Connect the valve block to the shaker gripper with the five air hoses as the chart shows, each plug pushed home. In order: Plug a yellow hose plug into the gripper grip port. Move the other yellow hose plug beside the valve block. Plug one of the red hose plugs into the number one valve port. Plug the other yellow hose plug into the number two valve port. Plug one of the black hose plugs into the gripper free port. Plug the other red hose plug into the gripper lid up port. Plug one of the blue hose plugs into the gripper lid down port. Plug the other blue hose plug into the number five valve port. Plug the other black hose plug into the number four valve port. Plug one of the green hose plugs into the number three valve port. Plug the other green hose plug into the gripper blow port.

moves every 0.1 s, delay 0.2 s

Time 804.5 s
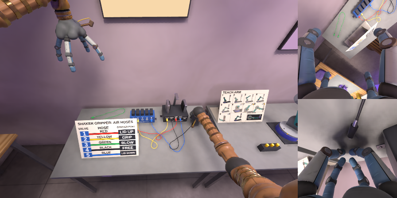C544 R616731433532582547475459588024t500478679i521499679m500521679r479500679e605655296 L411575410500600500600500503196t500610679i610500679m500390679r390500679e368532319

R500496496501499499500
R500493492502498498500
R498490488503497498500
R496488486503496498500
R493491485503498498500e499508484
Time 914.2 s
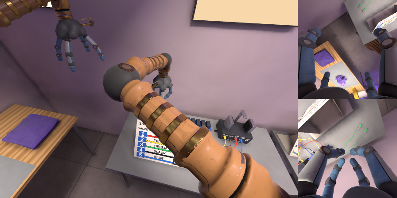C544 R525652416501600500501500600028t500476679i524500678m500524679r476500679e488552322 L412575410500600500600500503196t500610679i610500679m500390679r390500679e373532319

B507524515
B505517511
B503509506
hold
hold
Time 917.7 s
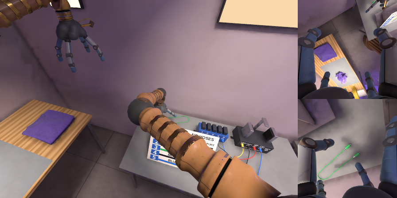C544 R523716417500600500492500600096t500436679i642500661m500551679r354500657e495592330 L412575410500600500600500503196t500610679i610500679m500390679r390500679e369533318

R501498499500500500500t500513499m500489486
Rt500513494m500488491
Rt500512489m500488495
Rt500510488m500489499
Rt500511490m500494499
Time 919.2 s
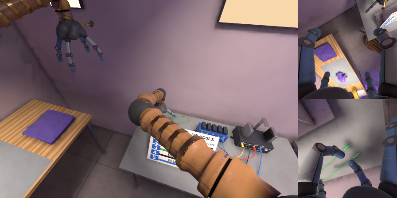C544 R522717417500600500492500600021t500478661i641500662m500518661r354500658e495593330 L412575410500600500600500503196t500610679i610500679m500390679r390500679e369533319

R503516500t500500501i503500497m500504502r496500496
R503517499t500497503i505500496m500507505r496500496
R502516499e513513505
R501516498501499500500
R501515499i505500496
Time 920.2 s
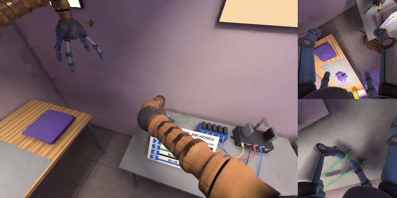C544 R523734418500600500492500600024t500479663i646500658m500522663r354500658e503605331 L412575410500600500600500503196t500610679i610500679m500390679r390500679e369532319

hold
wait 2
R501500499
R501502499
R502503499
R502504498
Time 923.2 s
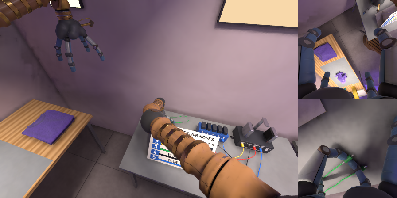C544 R523739418500600500492500600010t500486663i646500658m500516663r354500658e507610331 L412575410500600500600500503196t500610679i610500679m500390679r390500679e369532319

Ri492500506r508500506
Ri492500506r508500506
Ri492500506r508500506
Ri492500506r508500506
hold
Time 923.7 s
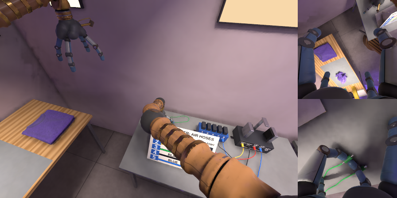C544 R523739418501600500492500600010t500486662i639500664m500515662r360500662e507610331 L412575410500600500600500503196t500610679i610500679m500390679r390500679e369532319

R501498498i492500506r508500506
R501494498
R501492499i494500504r508500505
R500491499i499500501r508500505
R500490498i500500499r508500505
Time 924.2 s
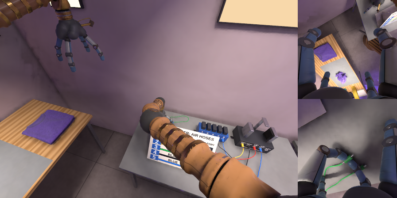C544 R523737418500600500492500600010t500486662i631500670m500515662r366500667e505608331 L412575410500600500600500503196t500610679i610500679m500390679r390500679e369532319

R501489498i499500500r507500504
R502488499r507500504
R502486499i495500503
R502485498
R503486498i495500503
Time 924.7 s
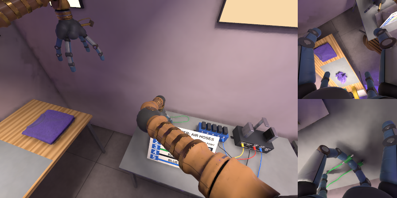C544 R523732418500600501492499600010t500486662i629500671m500515662r377500674e502604330 L412575410500600500600500503196t500610679i610500679m500390679r390500679e369532319

R503490499
R502495499
R501498499
hold
hold
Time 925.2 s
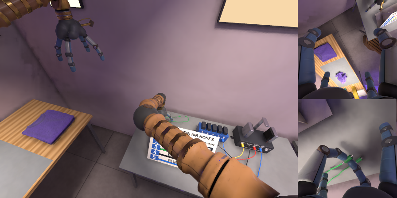C544 R524727418500600501492500600010t500486662i623500674m500515662r379500675e500602330 L412575410500600500600500503196t500610679i610500679m500390679r390500679e369532319

hold
hold
R502499498
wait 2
R501499499
R502498499t500503498i498500500m500495497r501500500e507499506
R504492499500500501500t500504498i497500501m500494497r503500501
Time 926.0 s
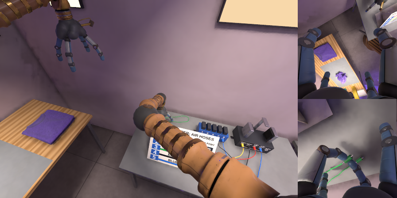C544 R524727417500600500492500600010t500486662i623500674m500515662r379500675e500602330 L412575410500600500600500503196t500610679i610500679m500390679r390500679e369532319

R506484499i496500502m500494496r503500502
R509477499500501502500i495500502r503500502
R511474499499501502500t500504497m500494496
R513472499499501502500
R514471499500501502500e502482507
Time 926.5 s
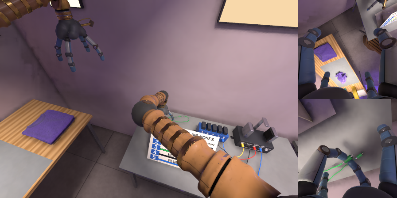C544 R527720417498600500492500600009t500486662i617500676m500515662r383500676e498597331 L412575410500600500600500503196t500610679i610500679m500390679r390500679e369532319

R512470499500501502500
R511470499499502502500
R511471499499502502500
R512471499499501502500e506482508
R512470499499501503500
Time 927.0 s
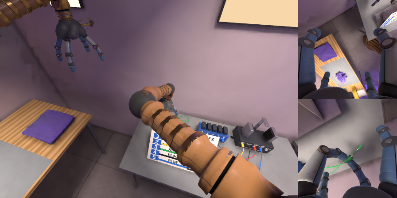C544 R533702418494600500495500600009t500486662i616500676m500515662r383500677e496583333 L412575410500600500600500503196t500610679i610500679m500390679r390500679e369532319

R512469500500503504500
R512470499500503504500
R511470499500503504500e510481509
R512469499499503505500
R513467499499503505500
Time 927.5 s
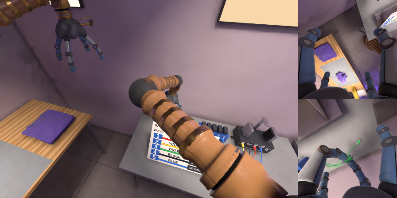C544 R539685418487599501500499600009t500486662i616500676m500515662r383500677e498570336 L412574410500600500600500503196t500610679i610500679m500390679r390500679e369532319

R514468499500503504500
R512470498500503504500e511482507
R510472498500502505500
R509472498500502505500
R508473496499503504500e510485504
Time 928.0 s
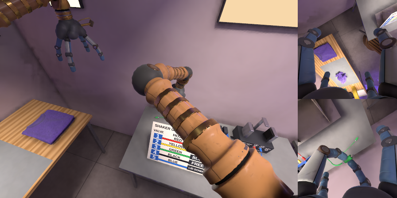C544 R544671417479598502505499600009t500486662i616500676m500515662r383500677e501562338 L412575410500600500600500503196t500610679i610500679m500390679r390500679e369533318

R506469497500503504500
R506469497500503505500
R505469497500504505500
R505470496500504505500e509481502
R504470496501504505500
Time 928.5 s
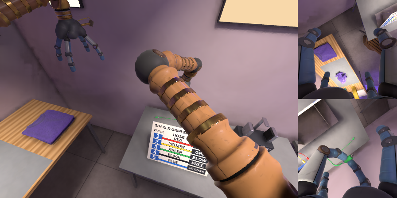C544 R547654417471596504511500599009t500486662i616500676m500515662r383500677e505549339 L412574410500600500600500503196t500610679i610500679m500390679r390500679e369532318

R504471495501504505500
R503471494501504505500e508483499
R504469495501504505500
R504468496500504505500
R503468498500504505500
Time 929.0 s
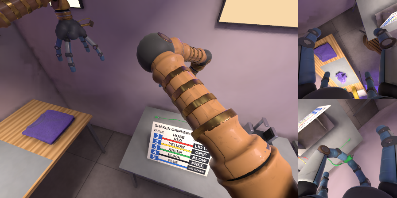C544 R548637415463592508519499598009t500486662i616500676m500515662r383500677e507536337 L412575410500600500600500503196t500610679i610500679m500390679r390500679e369532318

R503469498501504505500e502496500
R503469498501504505500
R503469497501504505500e501499500
R502468498501504505500e499502501
R500472498501504505500
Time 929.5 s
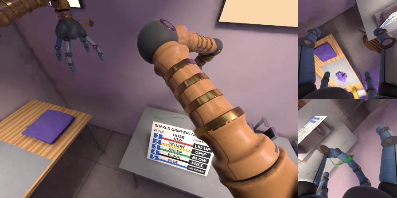C544 R549620414455588513527499596009t500486662i616500676m500515662r383500677e508529335 L412575410500600500600500503196t500610679i610500679m500390679r390500679e369532319

R501478498501503505500
R502485497500502503500
R503492498500501502500
hold
R501500499
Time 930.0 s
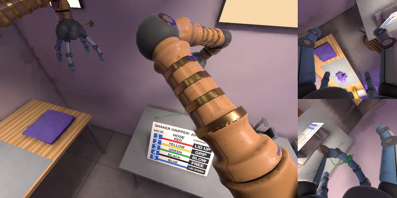C544 R549608414450585517533500594009t500486662i616500676m500515662r383500677e508526334 L412575410500600500600500503196t500610679i610500679m500390679r390500679e369533319

hold
hold
hold
R502498498 L502498498
R502495498 L502495498
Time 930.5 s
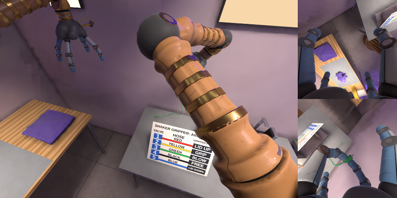C544 R549608414449585517533500594009t500486662i616500676m500515662r383500677e508525334 L412575410500600500600500503196t500610679i610500679m500390679r390500679e369533318

R502491499e502494502 L502490498e504494505
R501487499e502489502 L501486498e504489505
R501484498e502486503 L501483498e504486504
R501481498e502485503 L501481498e504484505
R501476499e502482503 L502477499e505480505
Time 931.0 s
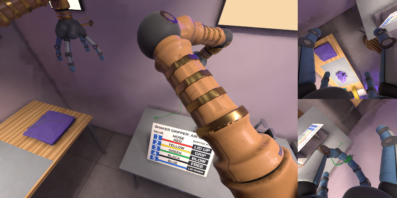C544 R549607414450585518533500594009t500486662i616500676m500515662r383500677e508525333 L412574410500600500600500503196t500610679i610500679m500390679r390500679e369533318

R502474498e502481502 L502474499e506479505
R502476498e502482502 L502475498e505480505
R502478499e502483503 L502477498e504481505
R501477499e502482503 L502477498e504480505
R501478499e502482503 L501477498e504480505
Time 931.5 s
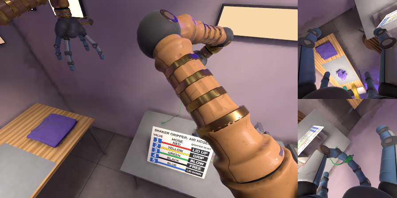C544 R549606414449585517533500594009t500486662i616500676m500515662r383500677e508524333 L412573410500600500600500503196t500610679i610500679m500390679r390500679e369532319

R502479498e502482503 L501478498e504481505
R502478498e502482503 L502478498e504481505
R502477498e502482503 L502477498e505480505
R502478498e502482503 L502477498e505480505
R502477499e502482503 L502477498e505480505
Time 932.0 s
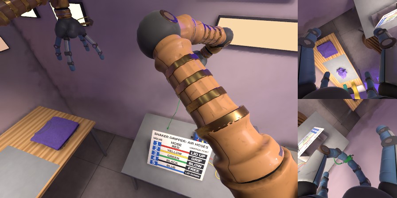C544 R549606414449585518533500594009t500486662i616500676m500515662r383500677e508525333 L412573410500600500600500503196t500610679i610500679m500390679r390500679e369533318

R501478499e502483503 L502478498e504481505
R501479498e502483503 L501478499e505481505
R501480498e502483503 L501479499e505482505
R502478499e502483503 L502478498e505482505
R502479499e502483503 L502479498e504482505
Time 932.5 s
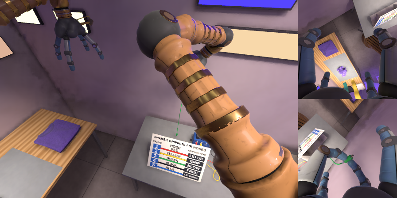C544 R549606414449585517533500594009t500486662i616500676m500515662r383500677e508525333 L412573410500600500600500503196t500610679i610500679m500390679r390500679e369533318

R502479498e502482503 L502478498e504481505
R502478498e502482503 L502478498e504480505
R502476498e502482503 L502476498e505480505
R501477498e502482503 L501477498e505481505
R501479498t500505496m500495497r501500500e502483503 L502478498e504481505
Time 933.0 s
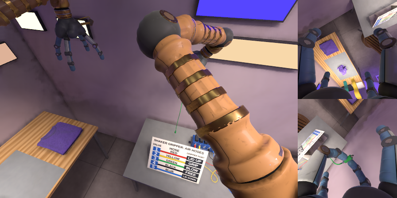C544 R549606414449585518533500594009t500486662i616500676m500515662r383500677e508525333 L412573410500600500600500503196t500610679i610500679m500390679r390500679e369533318

R502478499e502482503 L502477498e505480505
R502478499e503482503 L502477498e505480505
R502479498e502483503 L502479498e505482505
R502480498e502484503 L502480498e504483505
R502478498e502483503 L502478498e505482505
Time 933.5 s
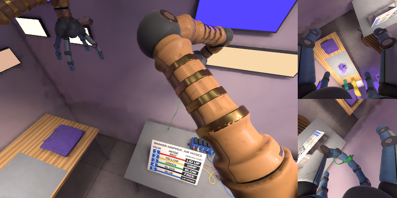C544 R549606414450585517533500594009t500487662i616500676m500515662r384500677e508525333 L412573410500600500600500503196t500610679i610500679m500390679r390500679e369532318

R501479498e502483503 L501478498e505482505
R501482498e502485503 L501481498e504483505
R502486498e502487504 L502486498e503486505
R502490498e503492504 L502490498e503491505
R502494499 L502494498
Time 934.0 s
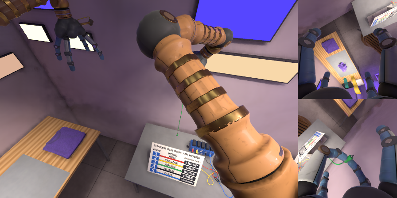C544 R549607413450585518533500594009t500487662i616500676m500515662r384500677e508524333 L412574410500600500600500503196t500610679i610500679m500390679r390500679e369532318

hold
hold
hold
hold
hold
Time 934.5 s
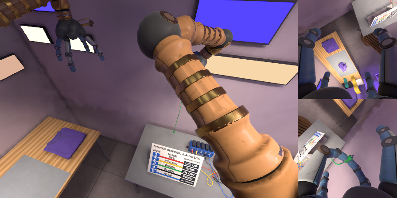C544 R549607414449585517533500594009t500487662i616500676m500515662r384500677e508524333 L412575410500600500600500503196t500610679i610500679m500390679r390500679e369532318

hold
hold
hold
hold
hold
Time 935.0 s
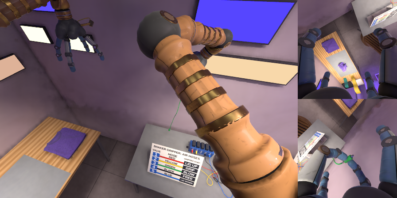C544 R549607413449584517533500594009t500487662i616500676m500515662r384500677e508524333 L412574410500600500600500503196t500610679i610500679m500390679r390500679e369532318

hold
hold
hold
hold
hold
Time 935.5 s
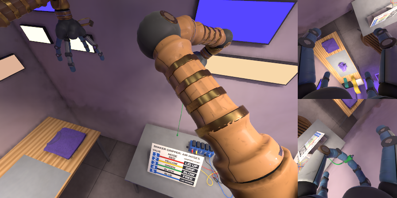C544 R549607413449585517533500594009t500487662i616500676m500515662r384500677e508524333 L412574410500600500600500503196t500610679i610500679m500390679r390500679e369532318

hold
hold
hold
Rt500504497m500494496
hold
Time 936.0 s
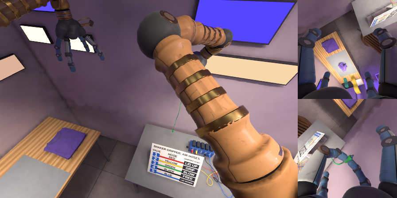C544 R549607413449585517533500594009t500487662i616500676m500515662r384500677e508524333 L412574410500600500600500503196t500610679i610500679m500390679r390500679e369532318

hold
hold
hold
hold
hold
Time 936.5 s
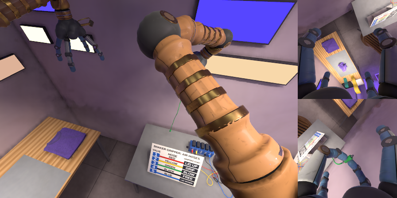C544 R549607413449585517533500594009t500487662i616500676m500515662r384500677e508524333 L412574410500600500600500503196t500610679i610500679m500390679r390500679e369532318

hold
hold
hold
hold
hold
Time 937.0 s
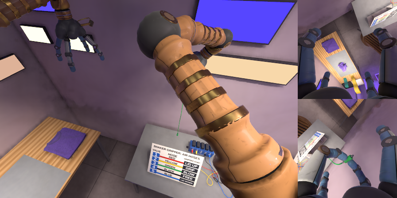C544 R549607413449585517533500594009t500487662i616500676m500515662r384500677e508524333 L412574410500600500600500503196t500610679i610500679m500390679r390500679e369532318

hold
hold
hold
hold
hold
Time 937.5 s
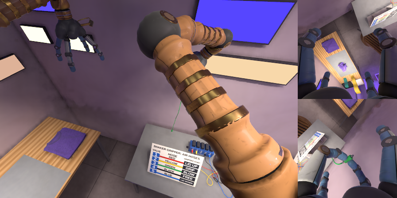C544 R549607413449585517533500594009t500487662i616500676m500515662r384500677e508524333 L412574410500600500600500503196t500610679i610500679m500390679r390500679e369532318

hold
hold
hold
hold
hold
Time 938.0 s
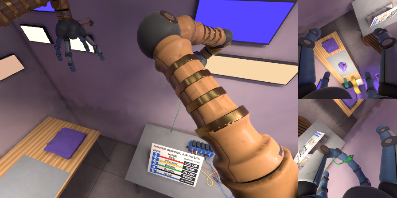C544 R549607413449585517533500594009t500487662i616500676m500515662r384500677e508524333 L412574410500600500600500503196t500610679i610500679m500390679r390500679e369532318

hold
hold
hold
hold
hold
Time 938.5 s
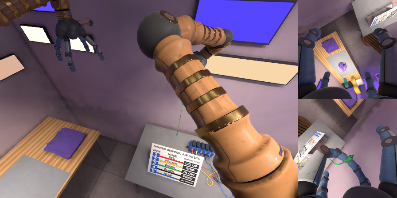C544 R549607413449585517533500594009t500487662i616500676m500515662r384500677e508524333 L412574410500600500600500503196t500610679i610500679m500390679r390500679e369532318

hold
hold
hold
hold
hold
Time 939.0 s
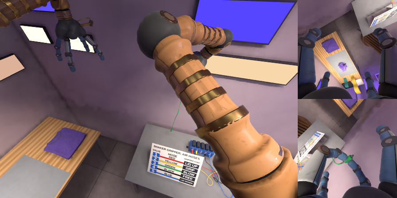C544 R549607413449585517533500594009t500487662i616500676m500515662r384500677e508524333 L412574410500600500600500503196t500610679i610500679m500390679r390500679e369532318

hold
hold
B499499499
B499498499
B499497498
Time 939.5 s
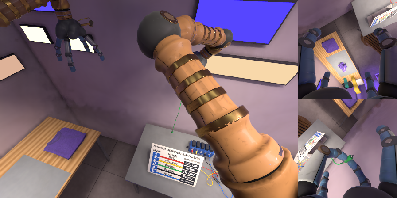C544 R549607413449585517533500594009t500487662i616500676m500515662r384500677e508524333 L412574410500600500600500503196t500610679i610500679m500390679r390500679e369532318

B498497498
B497496497
B497495497
B497495496
Rt500503498m500493495 B496495496
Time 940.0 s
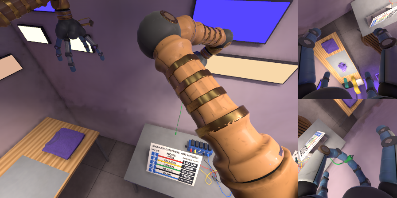C544 R550607413449585517533500594009t500487662i616500676m500515662r384500677e508524333 L412574410500600500600500503196t500610679i610500679m500390679r390500679e368532318

B496494495
B496493495
B495492495
B494492494
B494491493
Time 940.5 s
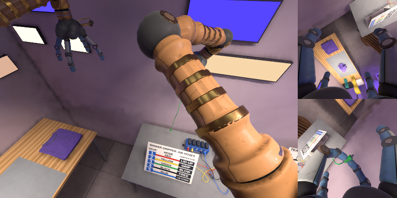C544 R549607413450585517533500594009t500486662i616500676m500515662r384500677e508524333 L412574410500600500600500503196t500610679i610500679m500390679r390500679e368532318

B494491493
B494490493
B494490493
B493489492
B493489492
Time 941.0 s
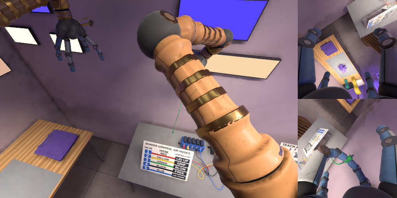C544 R549607413449584518533500594009t500486662i616500676m500515662r384500677e507524333 L412574410500600500600500503196t500610679i610500679m500390679r390500679e368532318

B493488492
B492488491
B492488491
B492488491
B491487490
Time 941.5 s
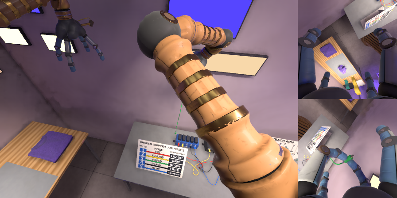C544 R549607413449585517533500594009t500486662i616500676m500515662r384500677e507524333 L412574410500600500600500503196t500610679i610500679m500390679r390500679e368532317

B491486490
B491486490
B491486490
B491486490
B491486490
